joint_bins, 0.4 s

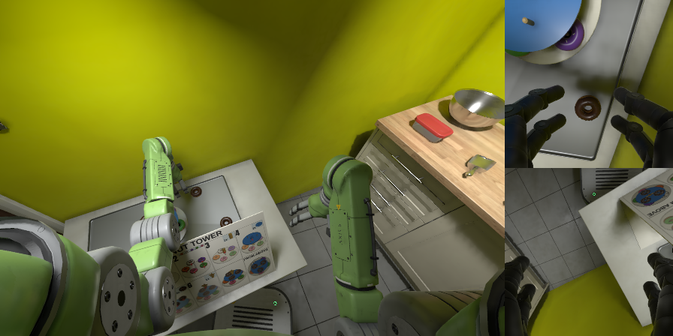R joints -5 -59 93 83 109 160 24, 348 -172 281, 0 0 -100, 0 100 0, 126, tips 18 -74 147, 18 74 147, -18 74 147, -18 -74 147. L joints 21 5 44 46 140 117 -23, 518 368 117, -1 0 -100, 79 62 -1, 54, tips 18 35 146, 18 -35 147, -18 -35 146, -18 35 146. Torso joints 845. Base. Camera 105 7 882, 58 5 -81, 8 -100 0

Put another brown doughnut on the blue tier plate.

128 127 128 129 128 128 128 255 128 128 128 128 128 128 128 128 128 128 128 128 112 151 94 119 143 98 189 107 128 128 128 128 128 128 128 128 128 128 128 128 128 128 128 128
